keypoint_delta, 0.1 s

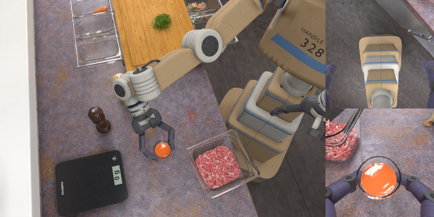R -2 779 195, 43 61 -66, -84 0 -54, 43, tips 0 -32 146, 0 28 146. L 384 675 244, 0 100 0, -85 0 53, 126, tips 0 75 146, 0 -74 147. Camera 1763, 0 92 40, 100 0 0

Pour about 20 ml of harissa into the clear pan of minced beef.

R500499500489501492513501508t500518496i500475492 L500500500501500500501500500
